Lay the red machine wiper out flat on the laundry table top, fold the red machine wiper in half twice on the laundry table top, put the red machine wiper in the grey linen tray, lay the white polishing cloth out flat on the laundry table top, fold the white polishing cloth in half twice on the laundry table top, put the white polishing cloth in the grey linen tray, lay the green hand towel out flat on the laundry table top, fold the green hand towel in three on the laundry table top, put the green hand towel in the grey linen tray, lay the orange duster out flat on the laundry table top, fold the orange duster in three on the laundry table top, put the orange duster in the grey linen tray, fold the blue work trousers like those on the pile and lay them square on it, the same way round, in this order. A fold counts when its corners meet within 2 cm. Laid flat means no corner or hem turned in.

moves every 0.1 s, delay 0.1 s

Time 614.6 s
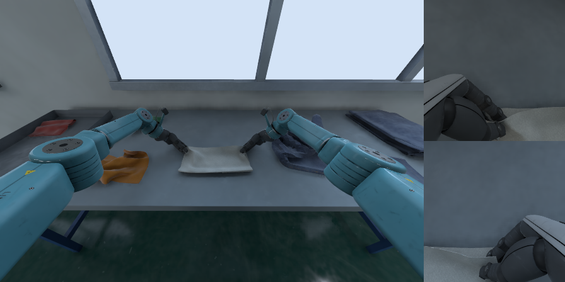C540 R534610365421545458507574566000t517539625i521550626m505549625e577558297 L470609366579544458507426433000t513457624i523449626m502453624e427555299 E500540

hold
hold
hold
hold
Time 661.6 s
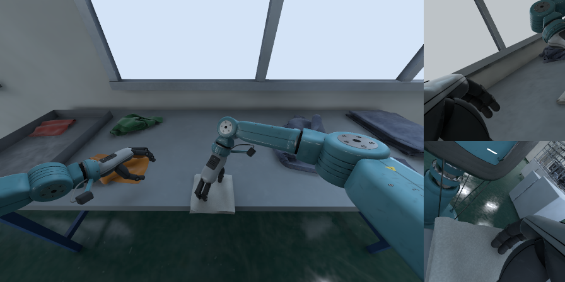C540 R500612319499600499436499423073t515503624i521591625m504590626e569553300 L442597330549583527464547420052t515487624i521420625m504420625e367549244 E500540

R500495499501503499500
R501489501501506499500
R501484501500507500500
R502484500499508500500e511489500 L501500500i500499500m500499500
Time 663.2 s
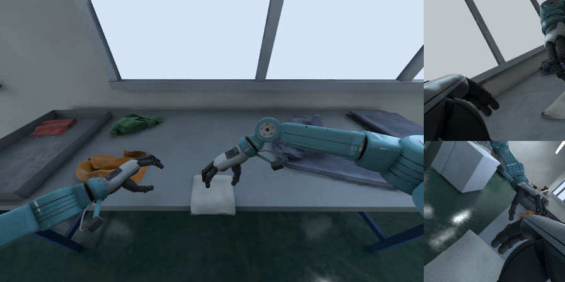C540 R508600317484598488402483493074t515502624i521591625m504591626e599549290 L453598320554575538467560427060t515490624i521416625m504415625e369566234 E500540

R508495499495518503500e520493488 L509502492503500498500
R508496498496518504500e519492487 L509502491503500498500m500499500e505514492
R506498496499516506500e520496485 L510502491504500499500i500499500e506515490
R505500494501514509500e520501483 L511502491504499499500t500502500i500498500m500498500e509519488
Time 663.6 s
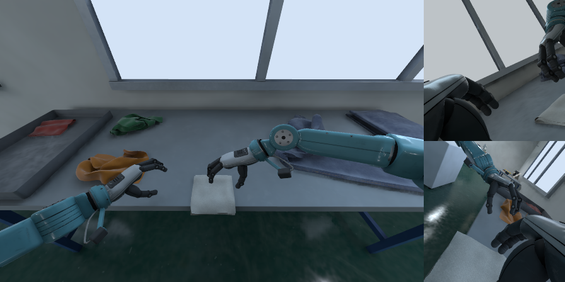C540 R511598316476596487404479517074t515503624i521591625m504591626e605546286 L456598317556572541469564430062t515492624i521415625m504415625e371571231 E500540

R504502493502513510500 L512504491504499499500e510521488
R504502492503513510500 L512505491504499499500m500498500e511521488
R504502492503513510500 L512504491504499499500e512520488
R504501492503513511500e515502483 L511503491504499499500t500501500i500499500m500498500e513519487
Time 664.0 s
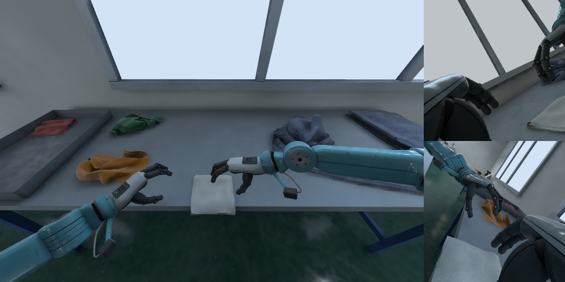C540 R512599313461592497413465534074t515503624i521591625m504591626e613546279 L461600313556569546471569434066t515494624i522413625m504413625e375579226 E500540

R503501492503511510500e514513482 L510504492503499499500e512517488
R502502491502509509500e512527480 L510504493503499499500e511515489
R501502492502510508500e511538475 L510503493503499499500t500502500i500499500
R503503493502512509500 L511503492504499499500
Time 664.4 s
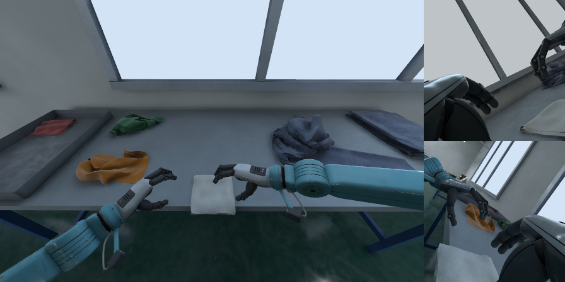C540 R512599310448585508427451547074t515503624i521591625m504591626e620556268 L466601310556565551473573437068t515494624i522412625m504411625e381588220 E500540

R504503493503513510500 L511504491504499499500i500498500m500499500
R504502492504513511500e503545461 L512504492504499498500
R504502492504513511500 L512504492504499498500t500502500i500498500m500498500
R504502492503513510500 L512505491503499499500
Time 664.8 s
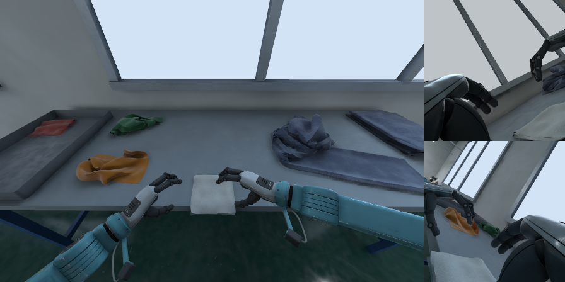C540 R513599307438576522445438556074t515503624i521591625m504591626e622574253 L471603307557560556476577441071t515496624i522410625m504410625e389595213 E500540

R502504491504513509500t500499500i500501500 L513505490504498499500t500502500i499498500m500498500
R499506489507514506500 L514504490505496499500
R497508487509514504500t500498500i500502500m500502499 L515503489505495500500t500503500i500498500m500497500
R497509487510514503500 L515502489505494500500i500498500
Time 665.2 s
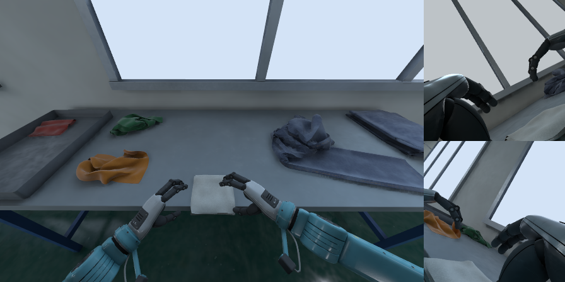C540 R514600304437568538461430560075t515502624i521592625m504591626e618588238 L476604303555557561479581445074t515498624i521408625m504408625e396600207 E500540

R497510487510514502500t500497500i500503500m500503500 L515503489505494500500t500503500i500497500m501497500
R496510486510514502500 L515504489504494500500i500498500
R495510486510514502500t500497500i500503500m500503500 L515504489505494500500t500502500i500498500m500498500
R495510487509514502500 L515504489505494500500
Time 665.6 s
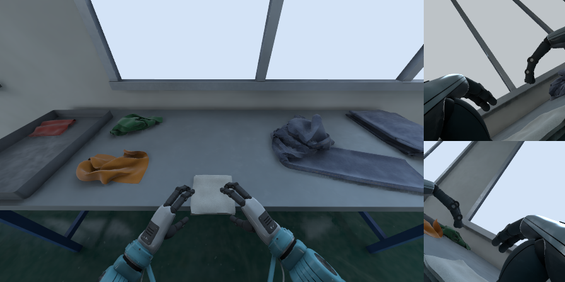C540 R512604299445557561477419554082t515498624i522595625m504595625e595605205 L483605298548551571484585450081t515501624i521405625m504405625e417605192 E500540

R496511489508512501500m500501500 L514507492504495500500i500499500
R498516495506508501500 L509513498
R499519501503505500500 L504518503
R499519504502504500500 L502519505500500500500
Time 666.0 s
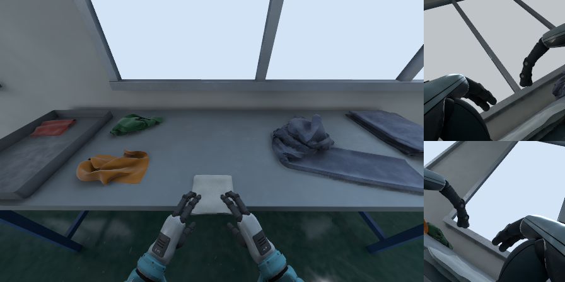C540 R512609297453550572484414549084t515497624i522596625m504596625e575605189 L487609297545549575486587452083t515502624i521404625m504404625e429604186 E500540

R499516503502503500500 L502516504
R499509501 L501509502
hold
R500500500
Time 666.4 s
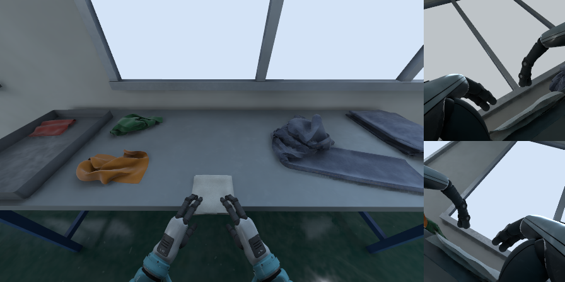C540 R512614298456549575486413548084t515497624i522596625m504596625e565605186 L487614298545549575486587452083t515502624i521404625m504404625e432605187 E500540

hold
Rt500503500i500498500m500498500 Lt501497500i500502500m500502500
R501500507m500499500 L502499506i500501500m500501500
R502499514t501511501i499493501m500497500 L505498513t501490501i500506501m500504500
R502499516t500504500i500496500m500496500 L504499515t500496500i500504500m500504500
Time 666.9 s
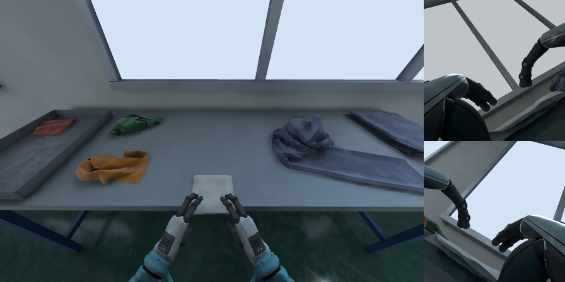C540 R512614300456549575486413548079t515500624i521594625m504595625e566605187 L488614300545549575486587452079t515499624i521406625m504406625e432606188 E500540

R501500513t500505500i500495500m500495500 L501501512t500496500i500504500m500505500
R500500511i500497500m500495500 L500502510t499498500i500503500m500505501
R500501510i500499500m500499500 L500501510i500501500m500501500
R500497506t500510500i500494500m500497500 L500497506t500490500i500506500m500503500
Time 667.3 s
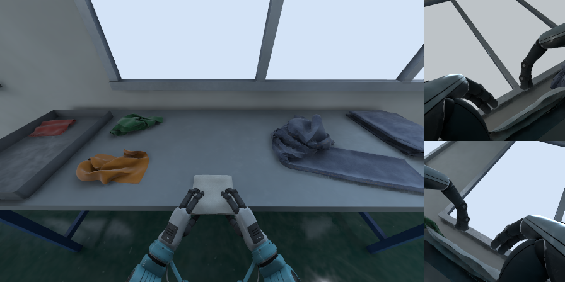C540 R512614306455549575486414548067t515506624i521588626m504589625e568609194 L489614306545549575486587452067t515493625i521411626m504412625e432609194 E500540

R499492500t500503500i500497500m500496500 L500492500t500498500i500502500m500504500
R500489497t500504500i500493500m500491500 L500489496t500497500i500506500m500509500
R501490497t500505500i500494500m500488500 L499490496t500495500i500505500m500506500
R501491498t500510500i500489500m500488500 L499492497t500490500i500510500m500509500
